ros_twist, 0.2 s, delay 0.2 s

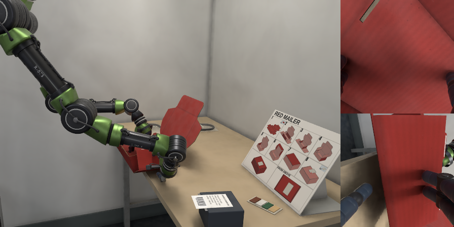R 588 -178 58, -2 95 -31, -1 31 95, 66, tips 0 -42 146, 12 40 147, -12 41 147. L 593 73 16, 0 1 -100, 64 -77 0, 126, tips 0 75 146, 12 -74 147, -12 -74 147. Base. Camera 234 -1253 553, 34 91 -24, 94 -35 2

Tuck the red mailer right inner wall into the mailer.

right_twist: {linear: {x: 0.000, y: 0.000, z: 0.000}, angular: {x: 0.00, y: 0.00, z: 0.00}}
right_gripper: {position: 0.065}
right_thumb: {thumb_x: 0.000, thumb_y: 0.000, thumb_z: 0.000}
right_index: {index_x: 0.000, index_y: 0.000, index_z: 0.000}
right_middle: {middle_x: 0.000, middle_y: 0.000, middle_z: 0.000}
left_twist: {linear: {x: 0.000, y: 0.000, z: 0.000}, angular: {x: 0.00, y: 0.00, z: 0.00}}
left_gripper: {position: 0.117}
left_thumb: {thumb_x: 0.000, thumb_y: 0.000, thumb_z: 0.000}
left_index: {index_x: 0.000, index_y: 0.000, index_z: 0.000}
left_middle: {middle_x: 0.000, middle_y: 0.000, middle_z: 0.000}
cmd_vel: {linear: {x: 0.000, y: 0.000}, angular: {z: 0.00}}
